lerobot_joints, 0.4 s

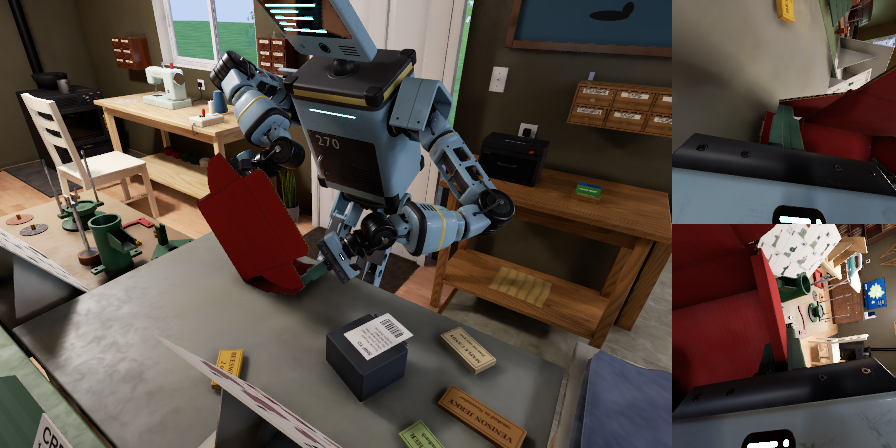R joints 137 -6 -123 88 83 -105 -111, 529 -83 1010, 43 -73 -53, 6 -56 82, 9. L joints 53 55 -42 110 60 -35 63, 562 218 875, 64 -55 -53, 8 -64 76, 0. Torso joints 426. Base. Camera 1112 695 1424, -72 -50 -48, -58 81 2
{"right_j1.pos": 137.4, "right_j2.pos": -6.5, "right_j3.pos": -123.2, "right_j4.pos": 88.5, "right_j5.pos": 83.5, "right_j6.pos": -105.3, "right_j7.pos": -111.3, "right_grip.pos": 8, "left_j1.pos": 52.7, "left_j2.pos": 54.5, "left_j3.pos": -42.0, "left_j4.pos": 109.9, "left_j5.pos": 59.5, "left_j6.pos": -35.0, "left_j7.pos": 62.7, "left_grip.pos": 0, "t1.pos": 425.8, "forward.pos": 0.0, "left.pos": 0.0, "turn_left.pos": 0.0}

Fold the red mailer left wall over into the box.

{"right_j1.pos": 139.9, "right_j2.pos": -6.5, "right_j3.pos": -126.5, "right_j4.pos": 91.3, "right_j5.pos": 79.5, "right_j6.pos": -104.8, "right_j7.pos": -115.9, "right_grip.pos": 0, "left_j1.pos": 46.6, "left_j2.pos": 48.2, "left_j3.pos": -38.7, "left_j4.pos": 114.2, "left_j5.pos": 40.3, "left_j6.pos": -39.9, "left_j7.pos": 77.0, "left_grip.pos": 1, "t1.pos": 424.6, "forward.pos": 0.0, "left.pos": 0.0, "turn_left.pos": 0.0}
